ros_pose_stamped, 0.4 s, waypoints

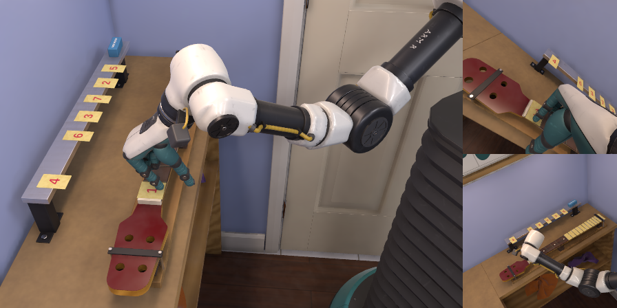R 634 -265 61, -10 7 -99, 82 -56 -13, 35, tips 9 -6 124, 18 45 123, 6 44 65, -10 42 58, -22 42 52. Base. Camera 800 279 617, -37 -65 -66, -87 50 0
pose: {position: {x: 0.6340, y: -0.2650, z: 0.0615}, orientation: {x: -0.883, y: -0.465, z: 0.030, w: 0.056}}
gripper: {position: 0.0347}
thumb: {thumb_x: 0.0085, thumb_y: -0.0056, thumb_z: 0.1242}
index: {index_x: 0.0179, index_y: 0.0447, index_z: 0.1234}
middle: {middle_x: 0.0064, middle_y: 0.0435, middle_z: 0.0646}
ring: {ring_x: -0.0101, ring_y: 0.0422, ring_z: 0.0579}
little: {little_x: -0.0215, little_y: 0.0418, little_z: 0.0519}
base: {forward: 0.0000, left: 0.0000, turn_left: 0.000}

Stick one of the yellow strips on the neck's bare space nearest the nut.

pose: {position: {x: 0.6545, y: -0.2798, z: 0.0602}, orientation: {x: -0.884, y: -0.464, z: 0.029, w: 0.055}}
thumb: {thumb_x: 0.0087, thumb_y: -0.0047, thumb_z: 0.1244}
index: {index_x: 0.0172, index_y: 0.0492, index_z: 0.1247}
middle: {middle_x: 0.0064, middle_y: 0.0442, middle_z: 0.0639}
ring: {ring_x: -0.0102, ring_y: 0.0423, ring_z: 0.0581}
little: {little_x: -0.0219, little_y: 0.0419, little_z: 0.0515}
base: {forward: 0.0001, left: -0.0001, turn_left: 0.000}
